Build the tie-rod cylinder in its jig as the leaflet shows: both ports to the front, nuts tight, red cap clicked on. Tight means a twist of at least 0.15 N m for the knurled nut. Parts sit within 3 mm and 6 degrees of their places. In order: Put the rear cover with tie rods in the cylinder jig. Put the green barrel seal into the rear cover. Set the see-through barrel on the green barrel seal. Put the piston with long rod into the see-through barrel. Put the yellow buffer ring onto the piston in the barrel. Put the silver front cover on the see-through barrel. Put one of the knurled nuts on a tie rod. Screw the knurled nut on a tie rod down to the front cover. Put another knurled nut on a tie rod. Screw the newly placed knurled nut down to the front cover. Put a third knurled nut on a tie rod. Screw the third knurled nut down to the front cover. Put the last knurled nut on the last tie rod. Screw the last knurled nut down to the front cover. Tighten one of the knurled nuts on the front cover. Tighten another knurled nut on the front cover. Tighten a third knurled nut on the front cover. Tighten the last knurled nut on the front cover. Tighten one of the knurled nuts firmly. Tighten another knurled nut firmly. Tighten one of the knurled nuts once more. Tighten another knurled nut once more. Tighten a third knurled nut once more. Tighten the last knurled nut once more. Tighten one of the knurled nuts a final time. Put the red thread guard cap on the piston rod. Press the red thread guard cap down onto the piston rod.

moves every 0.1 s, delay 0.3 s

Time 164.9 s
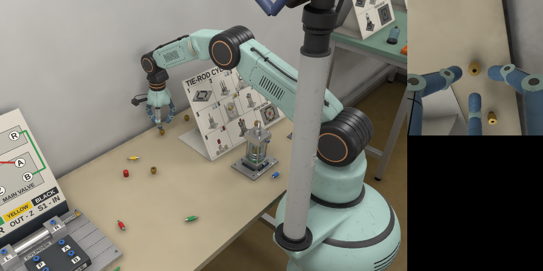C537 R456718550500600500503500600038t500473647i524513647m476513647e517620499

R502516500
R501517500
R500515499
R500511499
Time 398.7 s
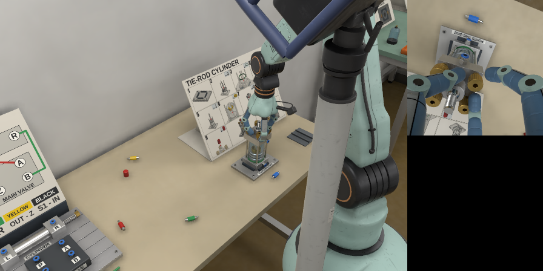C537 R541693497500600500422500438025t500483647i516509647m477512648e565569441

Rt500513493i485491490m513493492
R500500500t500521488i476485481m522488484
Rt500524485i472484478m525486481
Rt500521487i475485481m522488484
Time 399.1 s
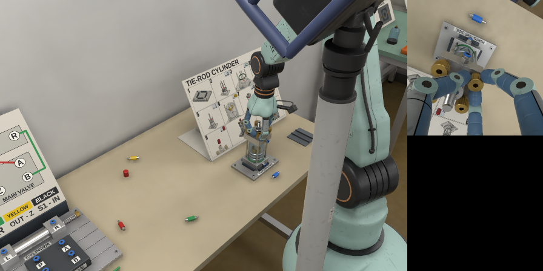C537 R541694497500600500423500437015t500485647i514508647m486508646e565569441

Rt500516492i480489487m516492490
R499500500
R499501500t500517491i479488486m518491489
Rt500519489i477486483m521490487
Rt500521487i474485480m523488484
Rt500522486i473484479m524488483
Rt500522487
Rm524488484
hold
R499501500500502500500
R499500500500506500500
R499500499500508500500
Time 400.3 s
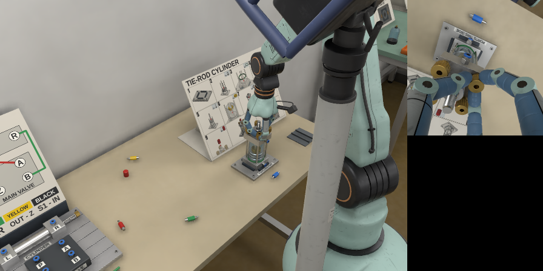C537 R541694497500600500423500437012t500487646i513507646m486507645e565569441

R499501499500509500500
R499500500500508500500
R499500500
Ri471487479
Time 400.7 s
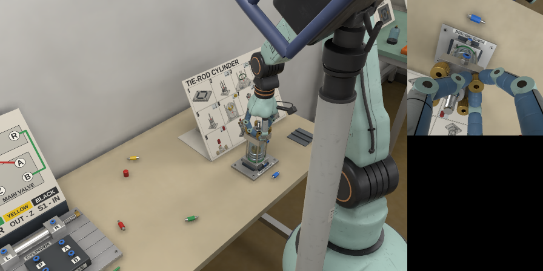C537 R541694497500600500416500445012t500487646i514505646m487508645e565569441

hold
hold
R499500500499504500500i471489479m522486485
R499501500499508500500
R499501500500509500500
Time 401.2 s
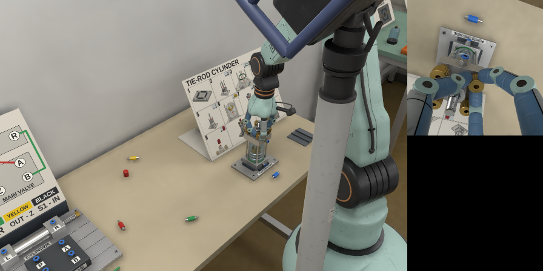C537 R541694497500600500414500448012t500487646i514505646m487508645e565569441

R499500500500509500500
Ri470490479m521484485
R499501500500502500500
Ri469492479m520483485
